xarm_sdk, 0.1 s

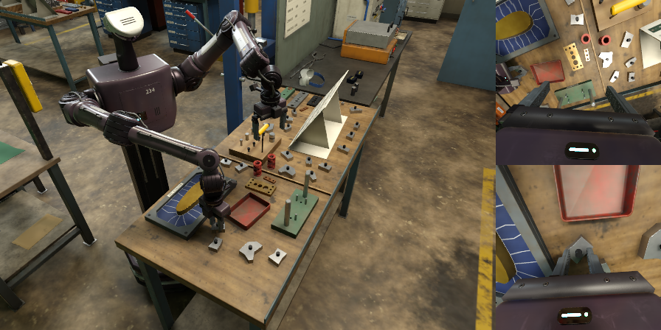R 582 37 892, 0 0 -100, 97 25 0, 31. L 515 325 1150, 0 0 -100, 0 100 0, 110. Base. Camera 1315 -316 1826, -64 43 -63, 57 82 -2
right.set_servo_cartesian([581.7, 37.2, 891.9, 179.9, 0.0, 104.4])
right.set_gripper_position(236)
left.set_servo_cartesian([515.2, 324.7, 1149.7, -179.9, -0.1, 180.0])
left.set_gripper_position(850)
base.move(0.0, 0.0, 0.0)

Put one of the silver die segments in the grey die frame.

right.set_servo_cartesian([581.7, 37.1, 892.1, 179.8, -0.1, 104.4])
right.set_gripper_position(23)
left.set_servo_cartesian([515.1, 324.7, 1149.7, -179.9, -0.2, 180.0])
base.move(0.0, 0.1, 0.0)
